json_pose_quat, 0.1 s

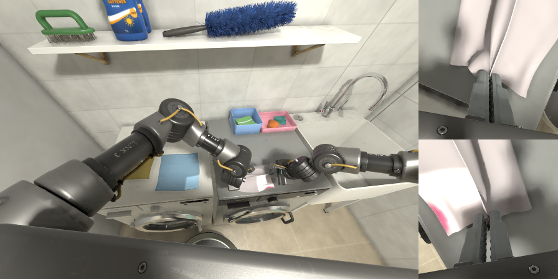R 474 -283 354, 33 18 -93, 94 5 35, 7. L 434 -73 354, 37 -8 -92, -91 -21 -35, 2. Base. Head 5 50. Camera 127 7 1008, 64 6 -77, 9 -100 0
{"right": {"position": [0.474, -0.283, 0.354], "rotation": [0.063, 0.666, 0.721, 0.182], "gripper": 0.007}, "left": {"position": [0.434, -0.073, 0.354], "rotation": [0.088, -0.758, 0.623, -0.173], "gripper": 0.002}, "base": [0.000, 0.000, 0.000], "head": [0.089, 0.871]}

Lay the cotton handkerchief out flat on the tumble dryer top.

{"right": {"position": [0.456, -0.287, 0.337], "rotation": [0.071, 0.660, 0.721, 0.198], "gripper": 0.006}, "left": {"position": [0.416, -0.077, 0.337], "rotation": [0.097, -0.755, 0.621, -0.188], "gripper": 0.004}}
